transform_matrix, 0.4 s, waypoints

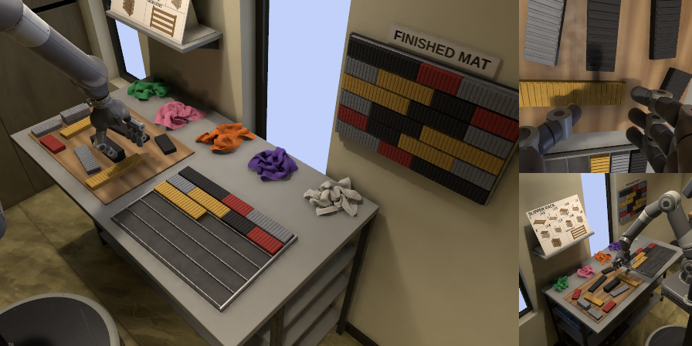R 531 174 103, 16 4 -99, 96 23 17, 60, tips 0 -43 176, 30 40 178, 0 40 178, -30 41 178. Base. Camera 292 -976 955, 42 62 -66, 83 -55 1
matrix: -0.237 0.958 0.160 0.531 0.971 0.234 0.040 0.174 0.001 0.165 -0.986 0.103; gripper: 0.060; thumb: 0.000 -0.043 0.176; index: 0.030 0.040 0.178; middle: 0.000 0.040 0.178; ring: -0.030 0.041 0.178
base: 0.000 0.000 0.000

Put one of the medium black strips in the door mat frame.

matrix: -0.220 0.972 0.085 0.500 0.975 0.219 0.023 0.294 0.004 0.088 -0.996 0.096; ring: -0.030 0.040 0.178
